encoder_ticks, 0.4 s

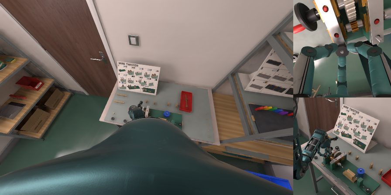R joints -18 -12 114 11 -63 164, 356 111 124, 0 1 -100, -84 -54 0, 22, tips 0 -19 152, 17 10 152, -16 10 151. Torso joints 841. Base. Camera 97 5 919, 50 3 -87, 7 -100 0
1840,1913,3344,2169,1329,3915,22,0,-19,152,17,10,152,-16,10,151,841,0,0,2048

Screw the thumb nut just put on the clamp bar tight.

1830,1909,3349,2146,1336,3948,23,0,-20,152,19,10,152,-18,10,151,841,0,0,2048
